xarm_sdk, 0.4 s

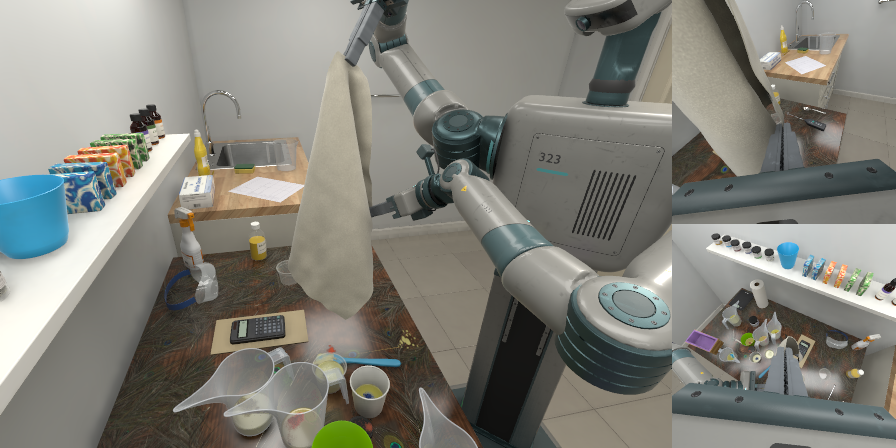R 219 -437 1479, 58 -14 -80, -38 -92 -12, 2. L 173 -396 1137, -19 -83 -53, -98 22 0, 2. Camera 862 -38 1508, -73 -50 -46, -56 83 0
right.set_servo_cartesian([219.1, -437.1, 1478.8, -171.6, -35.7, -27.5])
right.set_gripper_position(16)
left.set_servo_cartesian([172.7, -396.1, 1136.9, -180.0, -58.1, -102.7])
left.set_gripper_position(12)

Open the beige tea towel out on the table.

right.set_servo_cartesian([218.9, -437.3, 1479.0, -171.6, -35.8, -27.5])
left.set_servo_cartesian([174.0, -396.3, 1137.0, -180.1, -58.1, -102.6])
left.set_gripper_position(1)
